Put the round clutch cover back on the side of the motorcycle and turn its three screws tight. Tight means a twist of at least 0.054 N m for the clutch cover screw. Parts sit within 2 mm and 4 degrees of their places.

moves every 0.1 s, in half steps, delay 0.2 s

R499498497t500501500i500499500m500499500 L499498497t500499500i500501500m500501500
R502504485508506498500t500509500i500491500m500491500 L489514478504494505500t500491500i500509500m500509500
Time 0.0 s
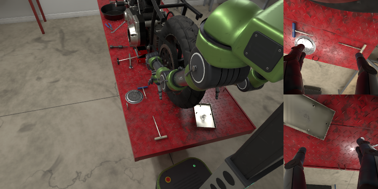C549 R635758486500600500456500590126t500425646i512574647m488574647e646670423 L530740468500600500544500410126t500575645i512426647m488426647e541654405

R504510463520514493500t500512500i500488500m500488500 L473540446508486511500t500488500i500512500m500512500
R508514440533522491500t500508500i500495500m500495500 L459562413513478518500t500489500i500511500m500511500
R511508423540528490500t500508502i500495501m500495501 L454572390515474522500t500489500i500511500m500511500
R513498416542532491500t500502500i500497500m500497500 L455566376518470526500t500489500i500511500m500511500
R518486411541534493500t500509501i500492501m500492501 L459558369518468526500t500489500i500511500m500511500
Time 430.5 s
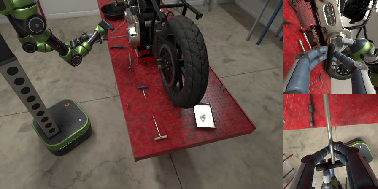C549 R426734612494597525524526406000t500497643i512503645m488503646e381714520 L413730612597500525509406466016t500517645i512484646m488483646e281724569

Lt500483492i500513494m500513494
Lt500478488i500517492m500517492
L500498500t500482491i500515494m500515494
Lt500481491i500516493m500516494
Lt500480491i500517493
Lm500517493
hold
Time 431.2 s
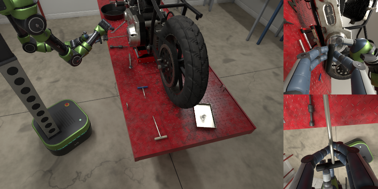C549 R426734612494597525524526406000t500497643i512503645m488503646e381714520 L413730612597500525509406466010t500513644i512486646m488485646e281724569

hold
hold
Lt500482491m500516494
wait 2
L499496497516500504500
L499494497530500508500
L499492497544500511500
L500490496550500512500
L498490495553500511500
L499490493553500511500
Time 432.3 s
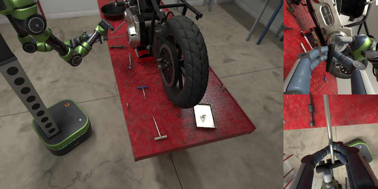C549 R426734612493597525524526406000t500497643i512503645m488502646e381714520 L413730612597500525513415450011t500514644i512486646m488485646e281724569

L499492493552502513500
L499492493552502513500
L499494493552502513500
L499494493554500514500
L499494493554500514500
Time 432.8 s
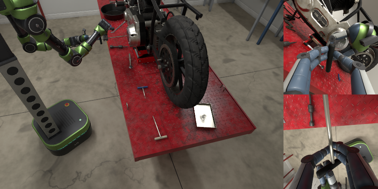C549 R426734612493597525524526406000t500497643i512503645m488502646e381714520 L413728611597500525519435426010t500514644i512486646m488485646e281724569

L499494493554500514500
L500494491553500511500t500483492i500516493m500515494
L500494491553500511500
L500496491552500513500
L499494493550500512500
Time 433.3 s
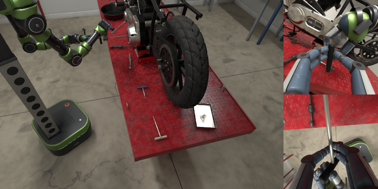C549 R426734612493597525524526406000t500497643i512503645m488502646e381714520 L413728610597500525524467409011t500514644i512486646m488486646e280724569

L498496495538500510500
hold
hold
hold
hold
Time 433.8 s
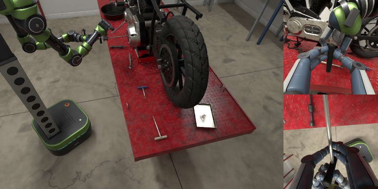C549 R426734612493597525524526406000t500497643i512503645m488502646e381714520 L414727609597500525525493403010t500514644i512486646m488486646e280724569

hold
L499498497511502501500
L500498496522502506500
L500498496530500508500
L498498495535500508500
L499500493536500509500
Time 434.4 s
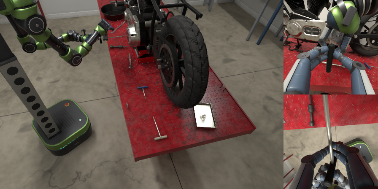C549 R426734612494597525524526406000t500497643i512503645m488502646e381714520 L414727608597500525525500403011t500514644i512486646m488486646e280724569

L499498493535500508500
L498498495527500506500
L499498497516500504500
hold
hold
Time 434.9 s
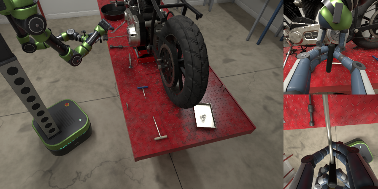C549 R426734612493597525524526406000t500497643i512503645m488502646e381714520 L414727607597500525524521405010t500514644i512487646m488486646e280724569

hold
hold
L499498497511500501500
L497500496522500506500
L498500495530500508500
L499502493535500508500
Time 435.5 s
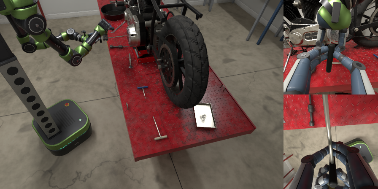C549 R426734612494597525524526406000t500497643i512503645m488502646e381714520 L414727607597500525524524406010t500514644i512487646m488486646e280724569

L499502493536500509500
L501502494535500508500
L500500496527500506500
L499498497516500504500
L498498499
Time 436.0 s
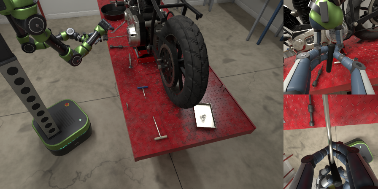C549 R426734612494597525524526406000t500497643i512503645m488502646e381714520 L414728606597500525522546414010t500514644i512487646m488486646e279724568

hold
hold
hold
L499500497511500501500
L499500497522500506500
L498502495530500508500
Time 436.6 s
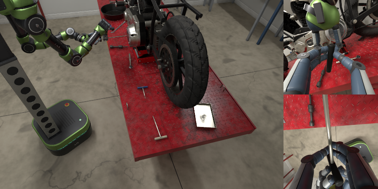C549 R426734612494597525524526406000t500496643i512503645m488502645e381714520 L414728606597500525522551417010t500514644i512487646m488486646e279724568

L498500495536500509500
L500502496536500509500
L500502496535500508500
L500502496526500507500
L499500497516500504500
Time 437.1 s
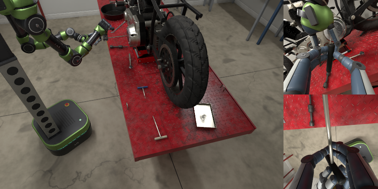C549 R426734612494597525524526406000t500496643i512503645m488502645e381714520 L415728605597500525519567428010t500514644i512487646m488486646e279724568

hold
hold
hold
hold
L499500497511500501500
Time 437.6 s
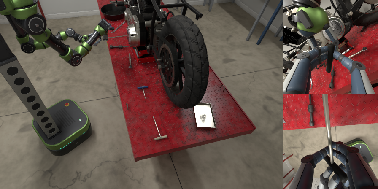C549 R426734612494597525524526406000t500496643i512503645m488502645e381714520 L415729605597500525517574435010t500514644i512487646m488486646e279724568

L499500497522500506500
L500502496530500508500
L500502496535500508500
L500502496536500509500
L499502497536500509500
Li500517492m500514494
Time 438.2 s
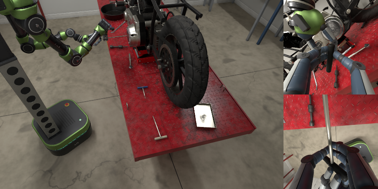C549 R426734612494597525524526406000t500496643i512503645m488502645e381714520 L415729605597500525514582444010t500514644i512487646m488486646e279724568

L498500499516500504500
hold
hold
hold
hold
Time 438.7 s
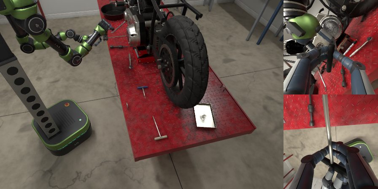C549 R426734612494597525524526406000t500496643i512503645m488502645e381714520 L415730604597500525511590458010t500514644i512487646m488486646e278724568

L498500499511500501500
L499502497522500506500
L497504496530500508500
L497504496535500508500
L497504496536500509500
L497502496536500509500
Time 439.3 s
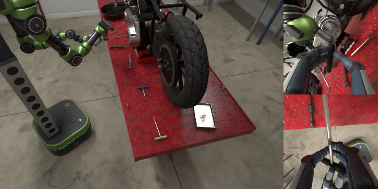C549 R426734612494597525524526406000t500496643i512503645m488502645e381714520 L415730604597500525508594468010t500514644i512487646m488486646e278724568

hold
L498500499516500504500
hold
hold
hold
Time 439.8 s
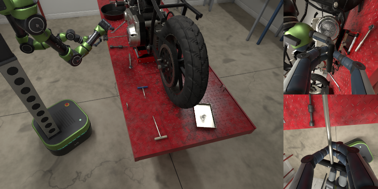C549 R426734612494597525524526406000t500496643i512503645m488502645e381714520 L415731604597500525504599485010t500514644i512487646m488486646e278724568

hold
L497500498512500502500
L497502498522500506500
L497502498532500509500
L497504498535500508500
L497502498536500509500
